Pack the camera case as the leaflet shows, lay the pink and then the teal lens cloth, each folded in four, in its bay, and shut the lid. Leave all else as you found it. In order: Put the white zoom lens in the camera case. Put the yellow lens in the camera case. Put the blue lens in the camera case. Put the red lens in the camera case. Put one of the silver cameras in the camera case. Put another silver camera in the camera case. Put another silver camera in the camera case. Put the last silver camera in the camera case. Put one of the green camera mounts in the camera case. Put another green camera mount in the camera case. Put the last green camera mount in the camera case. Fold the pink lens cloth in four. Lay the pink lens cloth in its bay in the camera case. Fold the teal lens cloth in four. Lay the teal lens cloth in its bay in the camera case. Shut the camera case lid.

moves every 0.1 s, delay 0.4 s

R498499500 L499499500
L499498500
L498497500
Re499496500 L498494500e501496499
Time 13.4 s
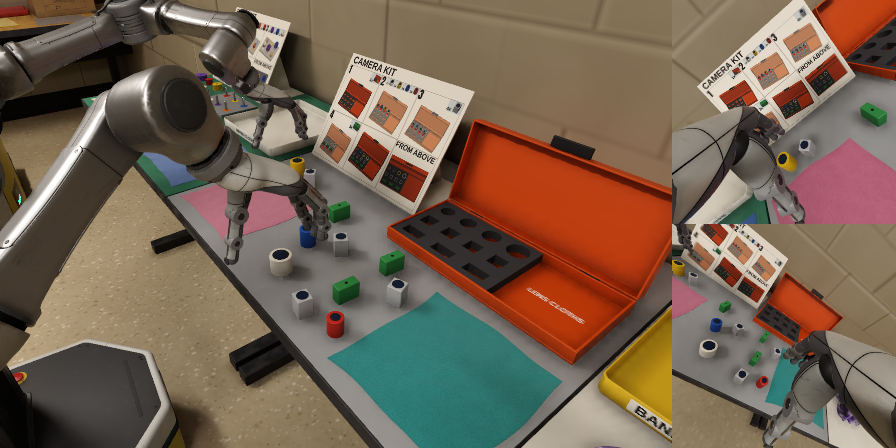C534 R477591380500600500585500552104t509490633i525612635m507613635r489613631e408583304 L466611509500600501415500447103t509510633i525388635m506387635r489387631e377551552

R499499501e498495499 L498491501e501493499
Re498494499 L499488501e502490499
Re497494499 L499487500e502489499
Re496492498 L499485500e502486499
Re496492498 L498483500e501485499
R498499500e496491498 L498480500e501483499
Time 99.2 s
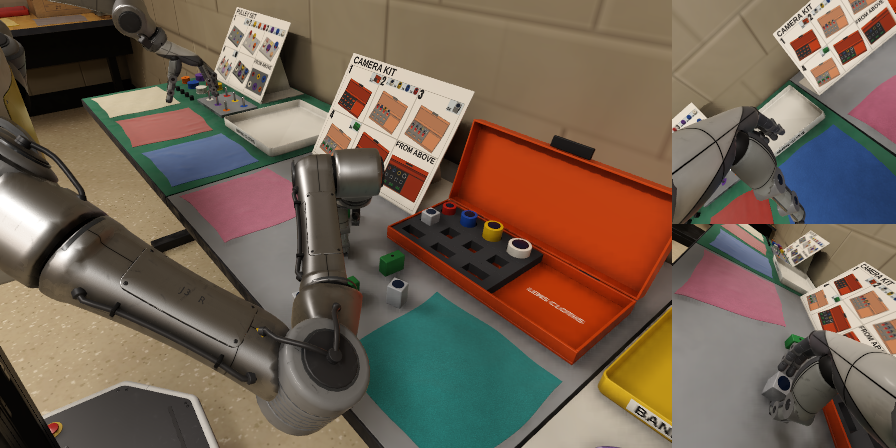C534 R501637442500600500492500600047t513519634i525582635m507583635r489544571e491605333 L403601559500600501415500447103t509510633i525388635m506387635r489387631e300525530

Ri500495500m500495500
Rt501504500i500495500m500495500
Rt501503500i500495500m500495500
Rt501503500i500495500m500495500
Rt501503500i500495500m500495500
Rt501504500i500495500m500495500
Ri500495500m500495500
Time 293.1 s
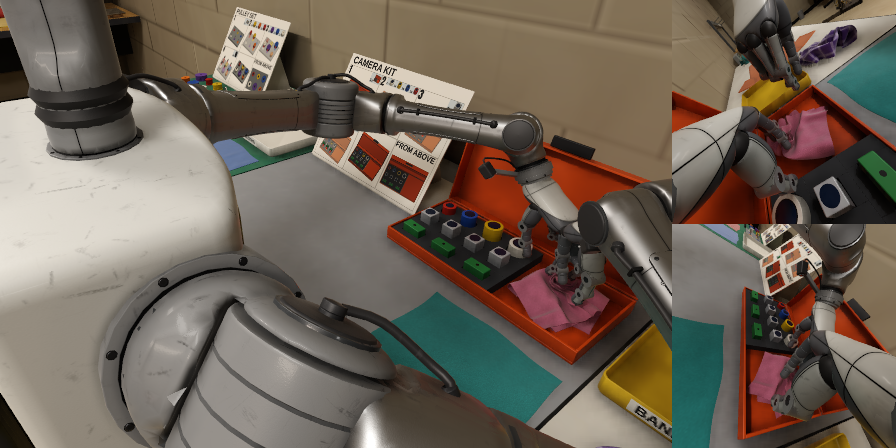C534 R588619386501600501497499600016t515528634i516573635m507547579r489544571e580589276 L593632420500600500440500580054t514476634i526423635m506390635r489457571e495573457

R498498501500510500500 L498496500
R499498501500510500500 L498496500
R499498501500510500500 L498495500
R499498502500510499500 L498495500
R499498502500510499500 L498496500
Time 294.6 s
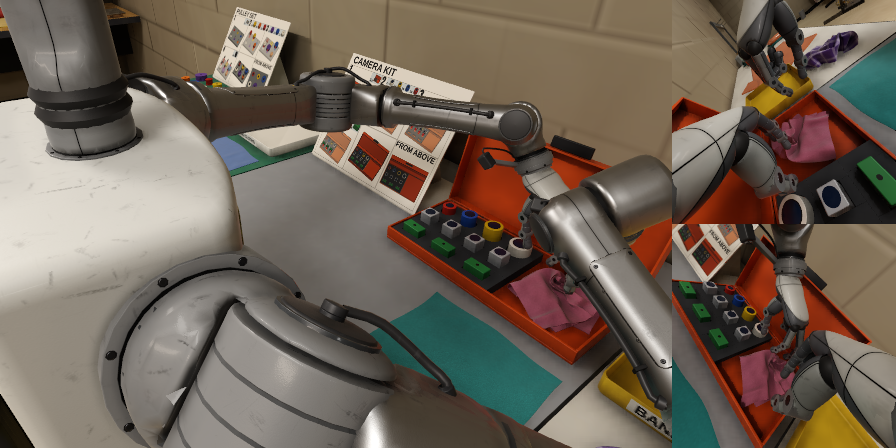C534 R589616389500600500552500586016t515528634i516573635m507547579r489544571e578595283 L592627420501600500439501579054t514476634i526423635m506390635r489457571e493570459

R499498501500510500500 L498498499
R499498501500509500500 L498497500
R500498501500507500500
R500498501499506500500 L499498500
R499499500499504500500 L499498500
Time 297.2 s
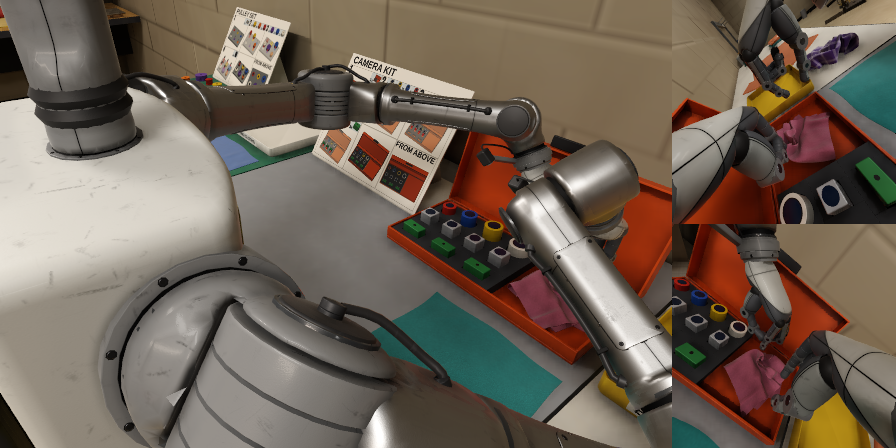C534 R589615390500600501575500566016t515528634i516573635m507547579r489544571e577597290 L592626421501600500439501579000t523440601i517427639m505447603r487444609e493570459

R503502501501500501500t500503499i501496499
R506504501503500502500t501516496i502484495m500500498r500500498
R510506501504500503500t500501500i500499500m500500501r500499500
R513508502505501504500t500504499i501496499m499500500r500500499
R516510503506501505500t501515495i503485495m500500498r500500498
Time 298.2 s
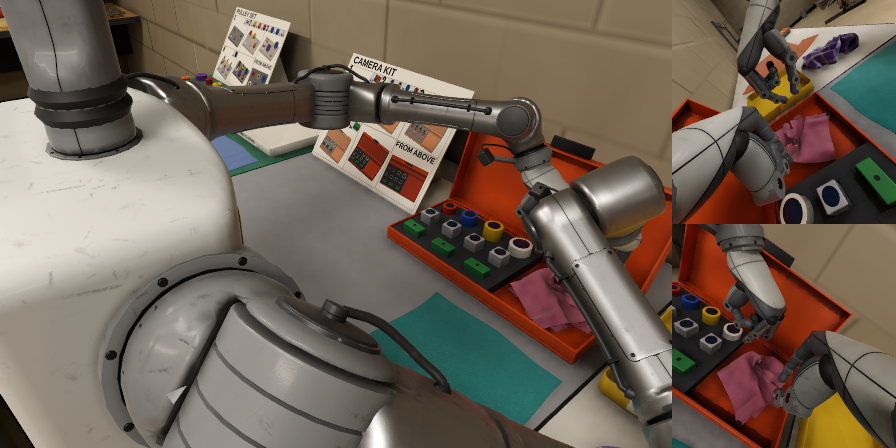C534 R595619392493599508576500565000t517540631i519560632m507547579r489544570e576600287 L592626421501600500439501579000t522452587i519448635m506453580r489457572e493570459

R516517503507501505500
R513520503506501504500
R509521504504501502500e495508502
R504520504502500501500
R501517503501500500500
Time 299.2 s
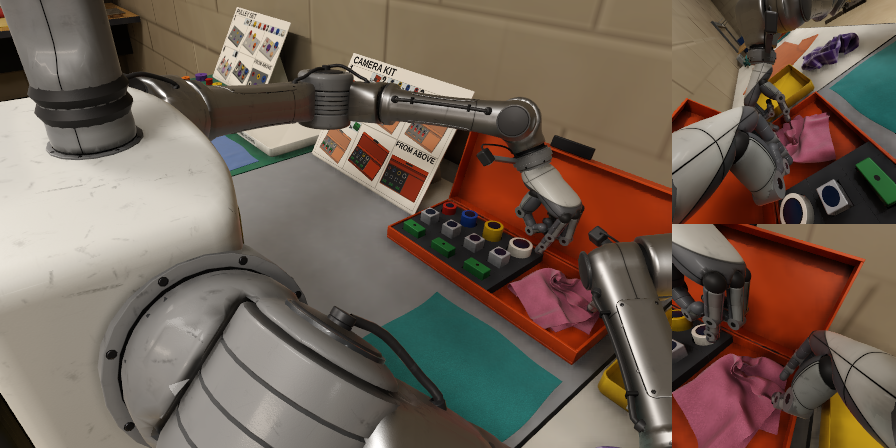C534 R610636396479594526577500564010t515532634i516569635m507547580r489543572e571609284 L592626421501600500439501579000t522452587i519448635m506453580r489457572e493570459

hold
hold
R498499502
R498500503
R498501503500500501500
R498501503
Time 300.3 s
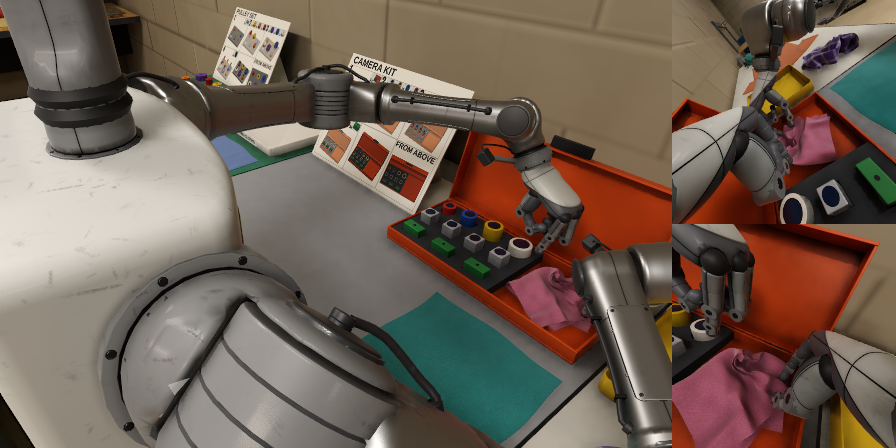C534 R609640398478594526577500564010t515532634i516569635m507547580r489543572e570611286 L592626420501600500439501579000t522452587i519448635m506453580r489457572e493570459

Rt501504500i501496500
Rt501506500
Rt501506500i500496501
Rt501505500i500496501
Rt501505500i500495500
Rt501505500i501492500
Rt501506500i501492500
Rt501506499i501491498
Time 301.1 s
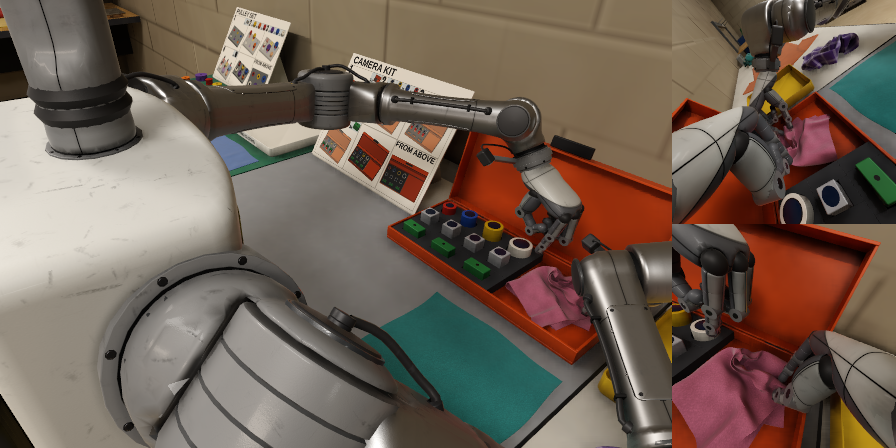C534 R609640398478594526577500564002t516538635i517565636m507547580r489543572e570611286 L592626420501600500439501579000t522452587i519448635m506453580r489457572e493570459

Rt501507500i501492498
Rt501510497i502489497r500500499
Rt503526489i505473488m500500497r500500497
Rt505540479i508459477
Rt506544476i509457474m500500496r500500497
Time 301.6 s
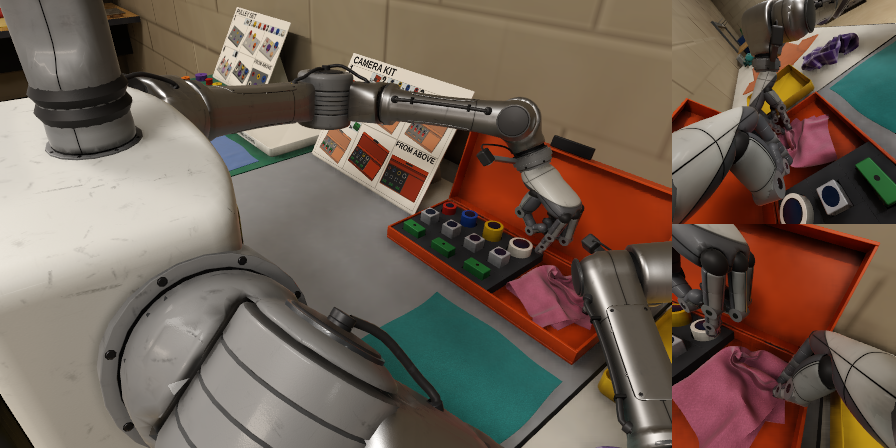C534 R609640398478594526577500564000t517542635i517559636m507547580r489543572e570611286 L592626420501600500439501579000t522452587i519448635m506453580r489457572e493570459

R499498500t506543476i509457474m500500497r500500497
R500496501t506543476m500500497r500500497
R502494502501501499500t506543476m500500497r500500497
R504493503t506543476m500500497r500501497
R505495504t506543476m500500497r500501497
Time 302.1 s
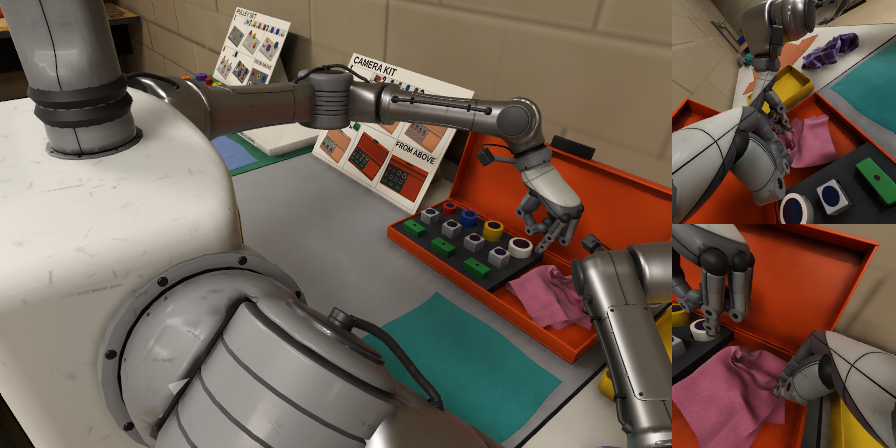C534 R609640398478594526577500564000t517543635i518558636m507547576r489543568e570611286 L592626421501600500439501579000t522452587i519448635m506453580r489457572e493570459

R506496505t506543476m500500497r500501497
R506498505t506543476m500500497
R507498505t506543476m500501497r500501498
R507501504t506543476
R506502504t506543476m500501499r500502499
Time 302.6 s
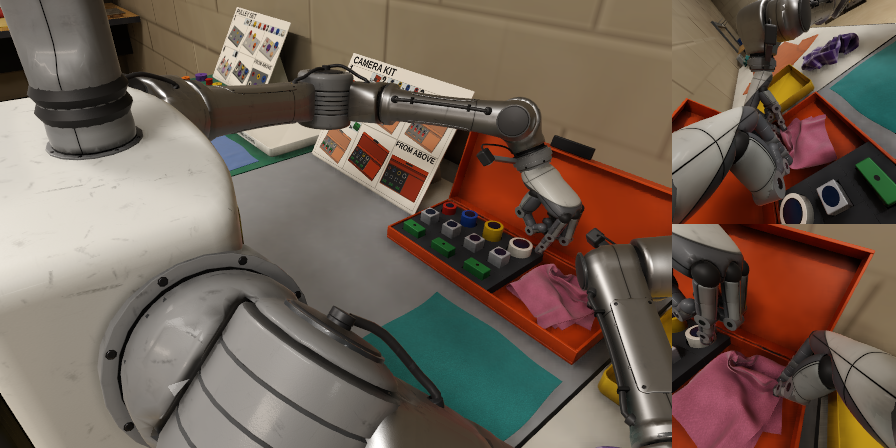C534 R611638399479594527578499563000t517543635i518558636m507547571r489544563e570610287 L592626421501600500439501579000t522452587i519448635m506453580r489457572e493570459

R504503503t506543476
R502502502t506543476
R501501501t506543476
Rt506543476
Rt506543476
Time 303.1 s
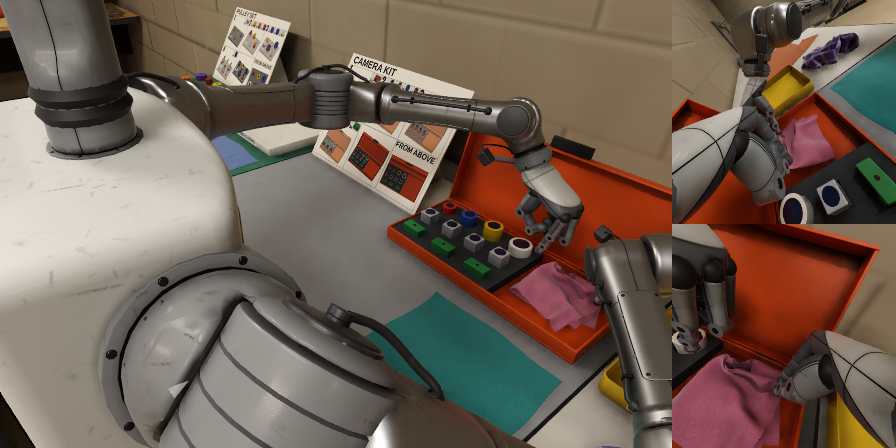C534 R615638402479594527578499563000t517543635i518558636m507548568r489546560e571608291 L592626421501600500439501579000t522452587i519448635m506453580r489457572e493570459

Rt506543476
Rt506543476
Rt506543476 L501499499
Rt506543476 L503500497
R499499500t506543476 L506500496
Rt506543476 L509500495500501500500
Rt506543476 L511500494
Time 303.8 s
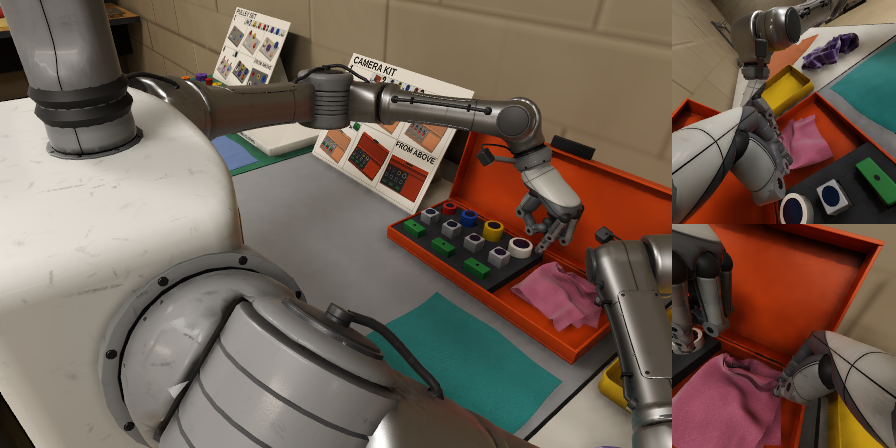C534 R616639402479594527578499563000t517543635i518558636m507548568r489547560e571608291 L592626421501600500439501579000t522452587i519448635m506453580r489457572e493570459

Rt506543476 L513501493
Rt506543476 L513501493
Rt506543476 L512500494501501500500
Rt506543476 L510503495
Rt506543476 L508507496
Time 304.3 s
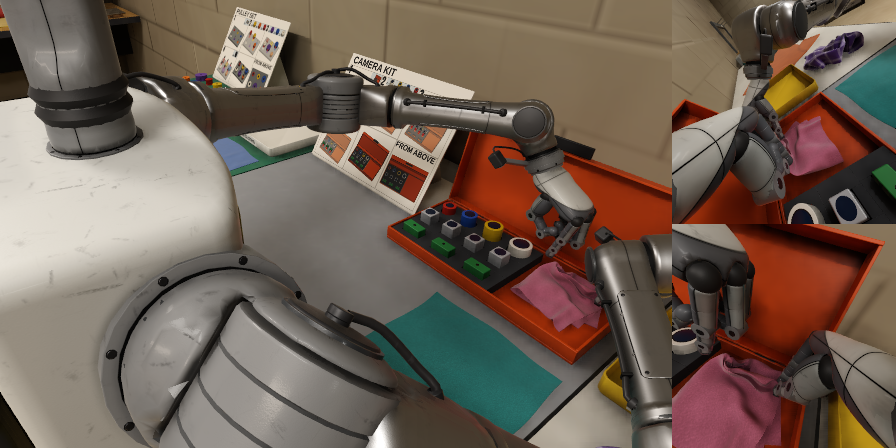C534 R616639402479594527578499563000t517543635i518558636m507548568r489547560e571608291 L597626418501600500439501580000t522452587i519448635m506453580r489457572e497570455

Rt506543476 L505511498e509504487
Rt506543476 L502513500e506505490
Rt506543476 L501513501e504506491
Rt506543476 L500514502
Rt506543476 L498511505
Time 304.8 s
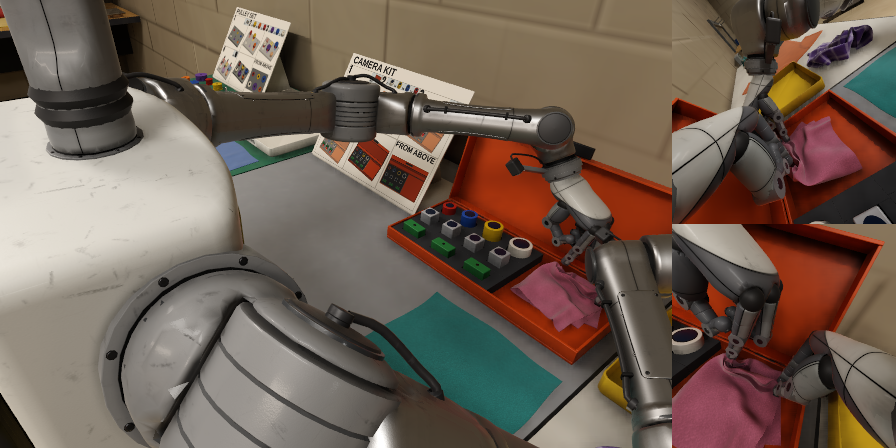C534 R616639402479594527578499563000t517543635i518558636m507548568r489547560e571608291 L603629415500600500440500580000t522452587i519448635m506453580r489457572e504571447

Rt506543476 L495508509
Rt506543476 L493504512
Rt506543476 L492502514
Rt506543476 L492500514
Rt506543476 L493499512
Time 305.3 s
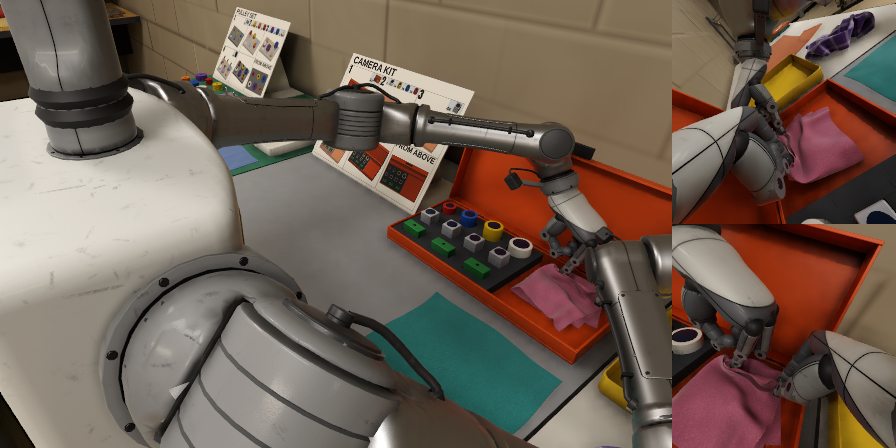C534 R616639402479594527578499563000t517543635i518558636m507548568r489547560e571608291 L604636417500600500440500580000t522452587i519448635m506453580r489457572e505573444

Rt506543476 L494499509
Rt506543476 L495499506
Rt506543476 L496499503
Rt506543476
Rt506543476
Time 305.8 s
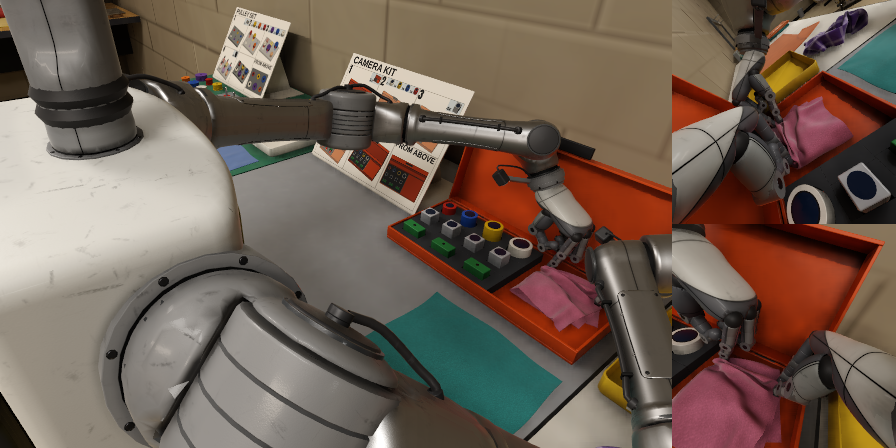C534 R616639402479594527578499563000t517543635i518558636m507548568r489547560e571608291 L601637424501600500440500580000t522452587i518448635m506453580r489457572e502575448

Rt506543476
Rt506543476
Rt506543476
Rt506543476
Rt506543476 L498499500
Rt506543476 L498500500
Rt506543476
Rt506543476 L498500500
Rt506543476 L498500500
Rt506543476 L498501500
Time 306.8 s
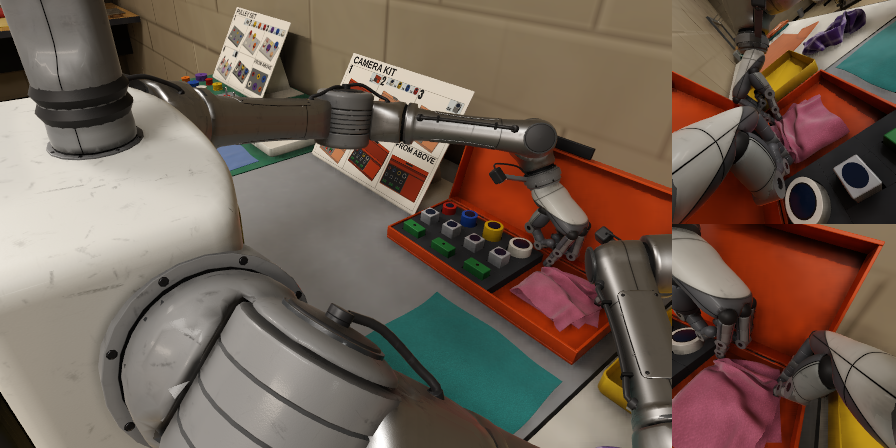C534 R616639402479594527578499563000t517543635i518558636m507548568r489547560e571608291 L600637425500600500440500580000t522452587i519448635m506453580r489457572e501575449

Rt506543476
Rt506543476 L498500501
Rt506543476
Rt506543476
Rt506543476
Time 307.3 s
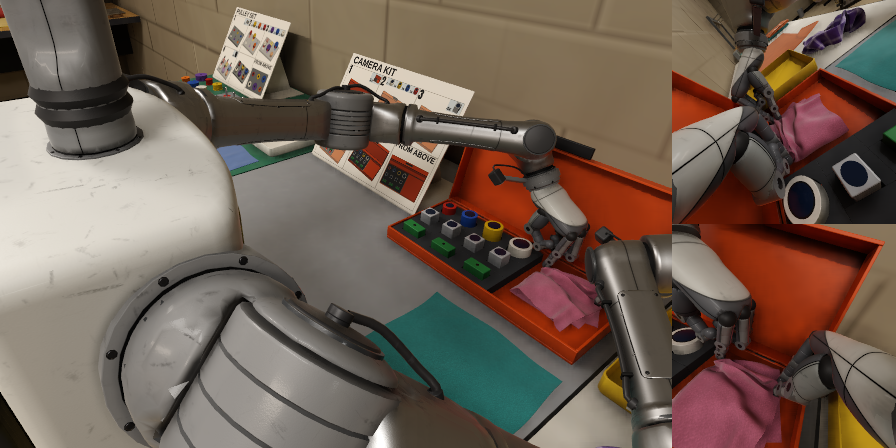C534 R616639402479594527578499563000t517543635i518558636m507548568r489547560e571608291 L600638425500600500440500580000t522452587i519448635m506453580r489457572e501575449

Rt506543476
Rt506540478i509459476
R499498500t503524488i505475487m500499504r500498504 L498496499
R499497500t499501497i500501498m500500508r500499507 L498494499
R499496500t498489499i498513500m500499511r500498509 L498494500
R498496500t498487500i499513499 L498495501
Rr500498504
R499499500t499496500r500499502
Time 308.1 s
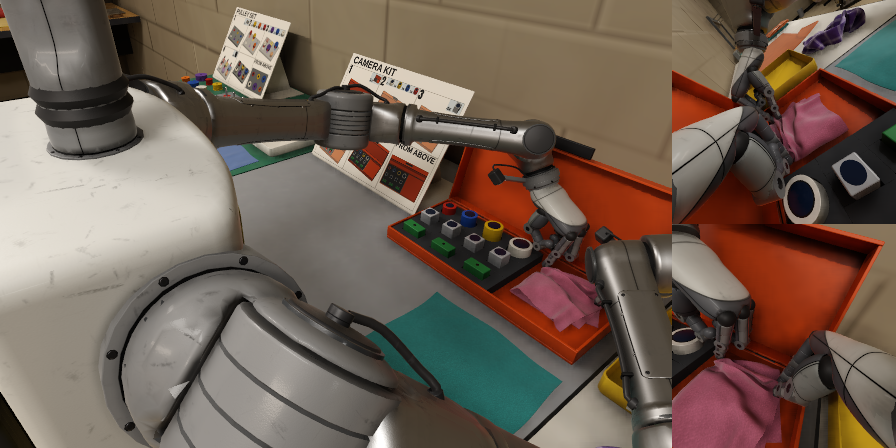C534 R616639402479594527578499563000t517543635i518558636m507548570r489546563e571608291 L600638425500600500440500580000t522452587i519448635m506453580r489457572e501575449

Rt500501500i499507501
Rt500501500i498508502
Ri498509502
Ri498510502
Ri498509502
Ri498509502
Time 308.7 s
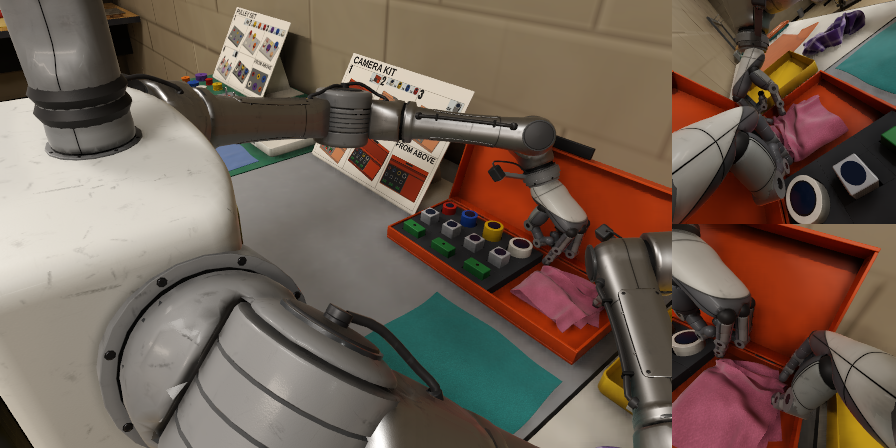C534 R616638402479594528578499563009t515531634i517567634m507547580r489543571e571608291 L600636426500600500440500580000t522452587i519448635m506453580r489457572e501575449

R500499500i498509502 L498498500
R500497499 L498496500
R501494499499500500500 L498492500
R501491499 L497488500
R499488498499500500500 L496484501500499499500
R496485498499500500500 L494481501499496499500
R494483497497500499500i500498499 L492481501499494500500
R491482497496500497500i501494499 L490484501500492500500
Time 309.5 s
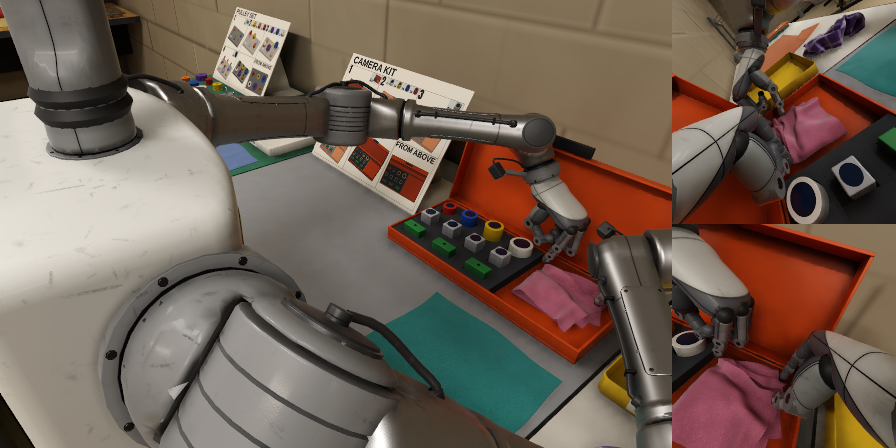C534 R616636402479594527578499563012t515531634i516572636m507547580r489543571e572607291 L599634426500600500440500580000t522452587i519448635m506453580r489457572e500573450

R490483496495501496500 L490486500500491500500
R490485496495501496500 L491488501500492500500
R491486496496500497500 L492489501500493500500e494493508
R492488497497500498500i500499500 L494490501500494500500e493491507
R493491498497500498500 L495492500500495500500e496496504
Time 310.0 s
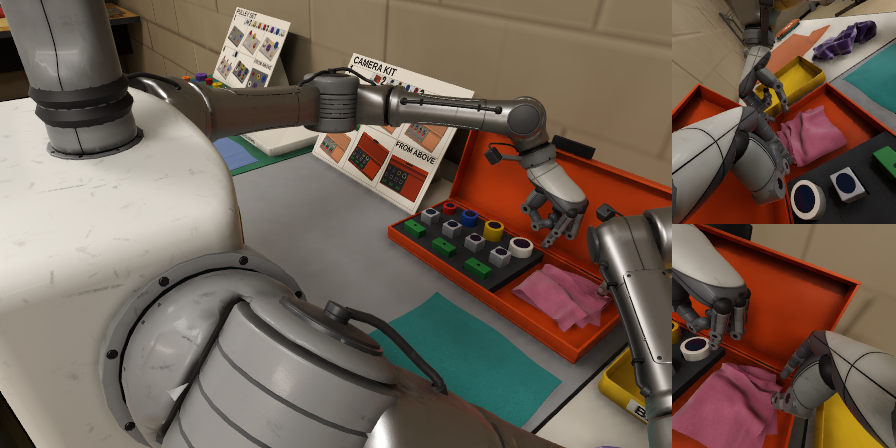C534 R614628400483596522578500563012t515531634i516571636m507547580r489543571e574603291 L596626426501600500431501573000t522452587i519448635m506453580r489457572e494570458

R495493498 L495495500499496500500e499500502
R497495498498500499500 L496497500
L498498500500499500500
R498499500
hold
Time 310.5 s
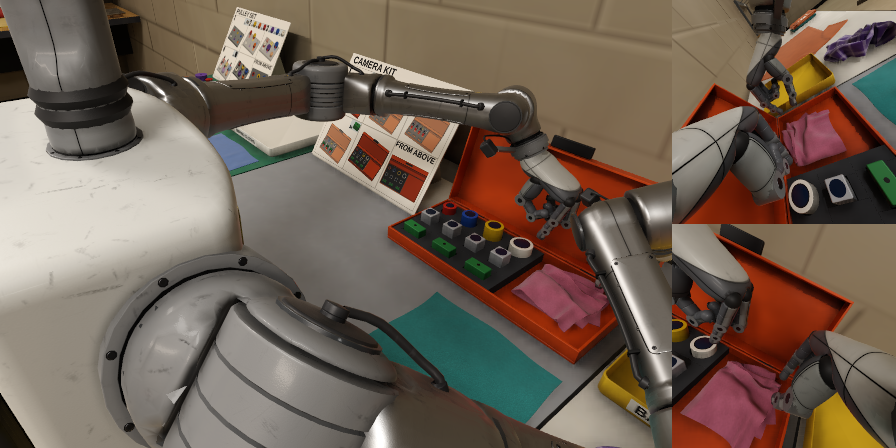C534 R610623398487598517578500562011t515531634i516570636m507547580r489543571e576601291 L593621426501600500424501565000t522452587i519448635m506453580r489457572e490566462

hold
Lt500500501i500498500
Lt499500513i499486503
Lt494514538i497465505
Lt489542545i498451501
Lt488554529i499457496
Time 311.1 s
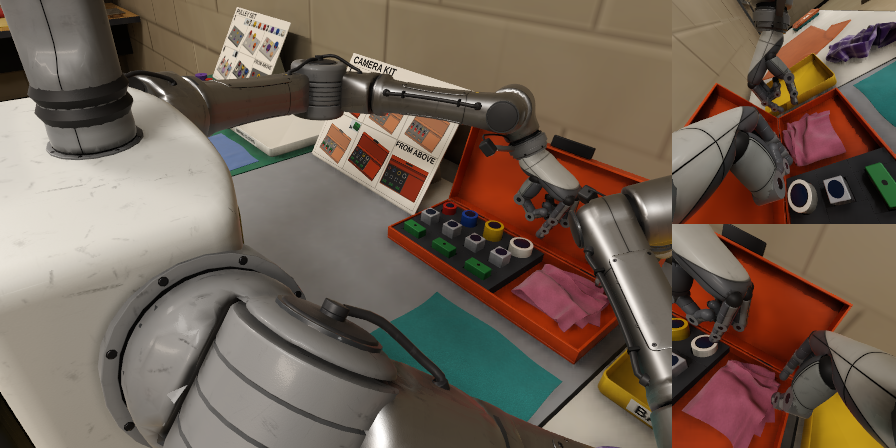C534 R610623398487598516578500562011t515531634i516570636m507547580r489543571e576601291 L593621426501600500423501564000t522452587i519448635m506453580r489457572e490566463

Lt493539508i500474495
Lt497518498
Lt499508498
hold
Rt500498500i500502500 L498499500t500496500i500506501
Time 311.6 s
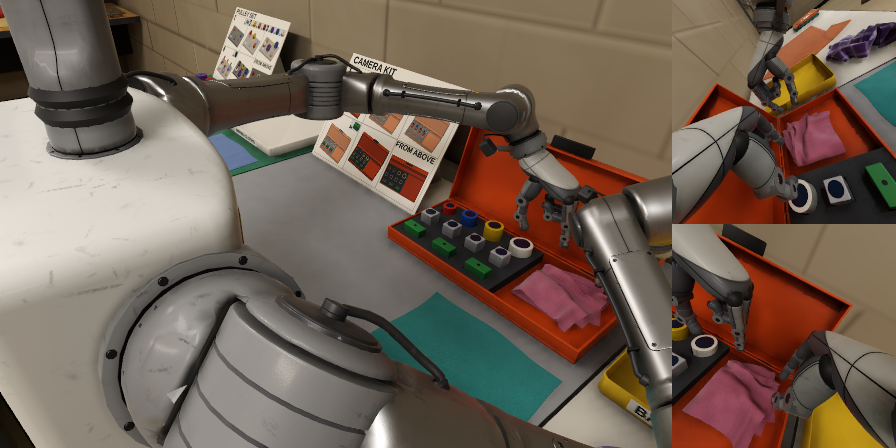C534 R610623398487598516578500562011t515531634i516570636m507547580r489543571e576601291 L593621426501600500423501564048t512490635i516398637m506453580r489457572e490566463

R498498500t499495500i500505500 L497499500500498500500t501491501i500510501
R496498499t499492500i500509500 L495498500500496500500t502488501i500511501
R495498499499500499500t499491500i500510500 L493498500500494500500t502489500i500510500
R495498498 L491498500500492500500t502489500i500510500
R494497498499501499500 L489498501500490500500t502490500i500510500
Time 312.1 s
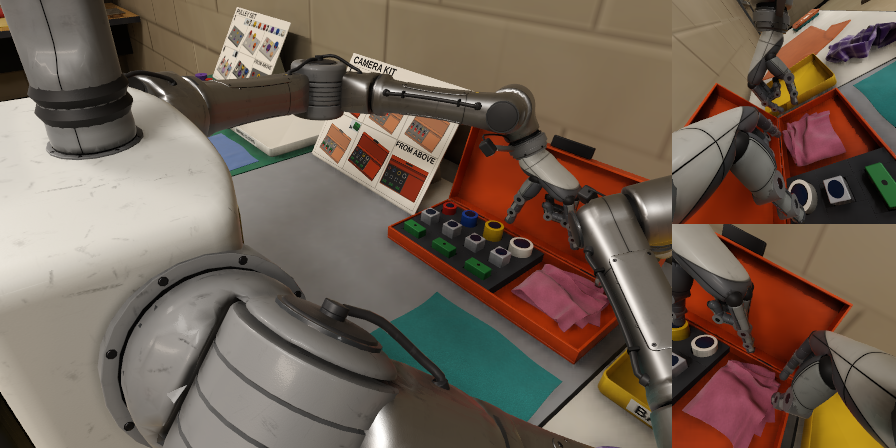C534 R610623398487598516578500562012t515531634i516570636m507547580r489543571e576601291 L593621426501600500424501564071t509509633i516390635m506453580r489457572e490566463

R493498498499501499500 L487497501500488500500t502490500i500510500
R491497498498500499500t500499500 L485496501500485500500t502490500i500511500
R490497497498500499500 L483497501500484500500t500495500i500506500m500500499r500500499
R490496496498500498500 L482497501500484499500t501482497i502518497m500500497r500500497
R489496496498500498500 L482497501500484500500t500502500i500502500m501500500r499500500
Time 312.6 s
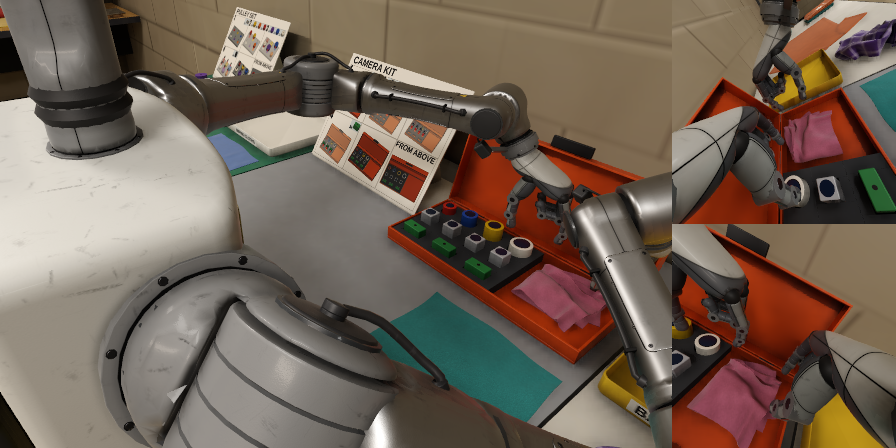C534 R608622397489598515579500562028t514521634i516582636m507547580r489543571e576601290 L589620427501600500415500553041t512489634i516409635m506453580r489457572e484565467

R488496497498501498500 L483496500500483500500t500502501m500500501r500500501e490501506
R486497497497501498500 L484496500500483500500i499493501m500500502
R485498496497500498500 L484497500500484500500
R485497496497500498500e502497501 L484497500500484500500
R485498495497501498500 L484498500500484500500
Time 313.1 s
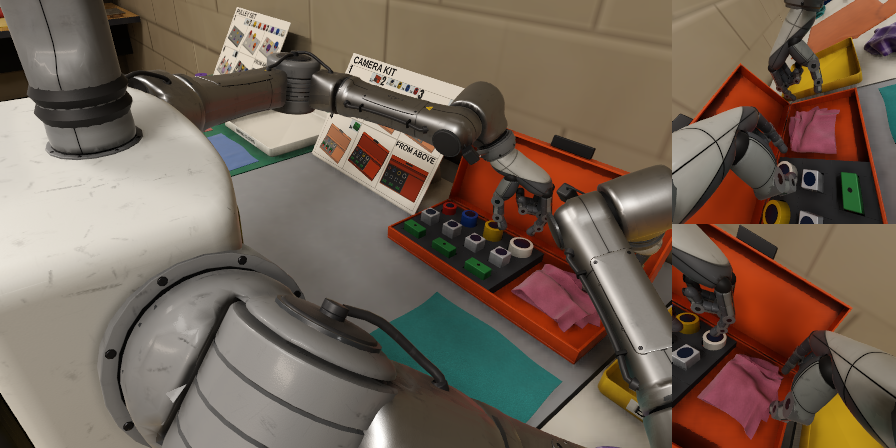C534 R604621396491599512579500561028t514520634i516582636m507547580r489543571e576601290 L581619427501600501404501529019t515474633i517425634m507453578r489457570e477566472

R486497495497501498500 L483500500500483500500
R486498495497500498500 L483501500500483501500
R486498495 L483500500500484501500
R487499495498500499500 L483501500500484500500
R489499496498501499500 L482502500500484500500
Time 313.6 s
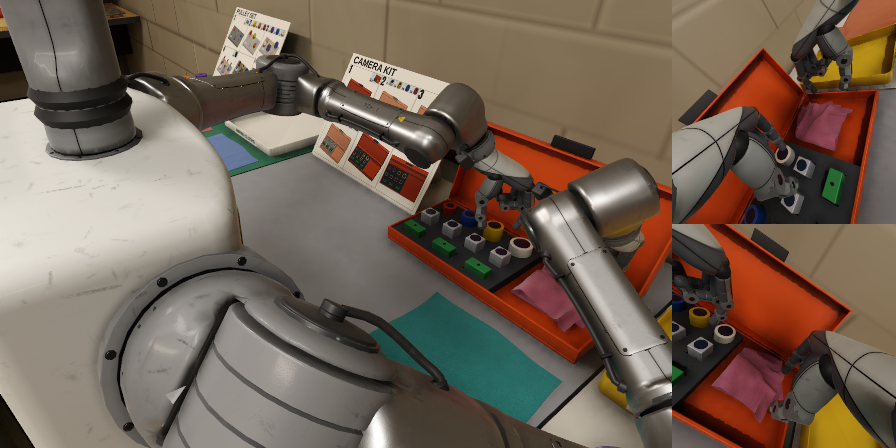C534 R596620393496600507580499560028t514520634i516582636m507547580r489543571e576601290 L573618428501600500400501495028t513480634i516419635m507453580r489457571e470570475

R490499497498501499500 L482501500500484501500
R491499497498500499500 L483501500501484501500
R492499497 L485501500501485501500e503502498
R493499497499500499500 L487501500500487501500
R494499497 L489499500500489501500
